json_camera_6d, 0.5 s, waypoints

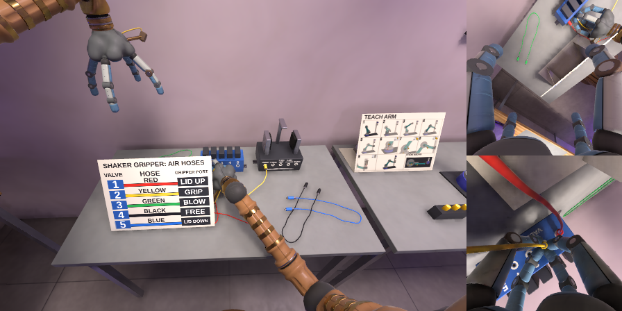R -91 65 975, -36 -25 90, -26 -90 -36, 8, tips 0 -16 177, 13 6 175, -2 11 174, -11 -1 174. L -361 -222 667, 0 72 69, 100 -2 3, 195, tips 0 110 179, 110 0 179, 0 -110 179, -110 0 179. Base. Camera 781, 0 -72 -69
{"right": {"position": [-0.091, 0.065, 0.975], "rotation": [-0.898, 0.358, -0.255, -0.257, -0.898, -0.356], "gripper": 0.008, "thumb": [0.000, -0.016, 0.177], "index": [0.013, 0.006, 0.175], "middle": [-0.002, 0.011, 0.174], "ring": [-0.011, -0.001, 0.174]}, "left": {"position": [-0.361, -0.222, 0.667], "rotation": [-0.037, -0.693, 0.720, 0.999, -0.025, 0.027], "gripper": 0.195, "thumb": [0.000, 0.110, 0.179], "index": [0.110, 0.000, 0.179], "middle": [0.000, -0.110, 0.179], "ring": [-0.110, 0.000, 0.179]}, "base": [0.000, 0.000, 0.000]}

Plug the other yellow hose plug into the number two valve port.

{"right": {"position": [-0.092, 0.065, 0.979], "rotation": [-0.898, 0.358, -0.258, -0.256, -0.899, -0.355], "gripper": 0.000, "thumb": [0.000, -0.009, 0.173], "index": [-0.001, 0.005, 0.166], "middle": [0.000, 0.002, 0.168], "ring": [-0.003, 0.002, 0.169]}, "left": {"position": [-0.362, -0.222, 0.668], "rotation": [-0.037, -0.693, 0.720, 0.999, -0.024, 0.028], "gripper": 0.195, "thumb": [0.000, 0.110, 0.179], "index": [0.110, 0.000, 0.179], "middle": [0.000, -0.110, 0.179], "ring": [-0.110, 0.000, 0.179]}, "base": [0.000, 0.000, 0.000]}
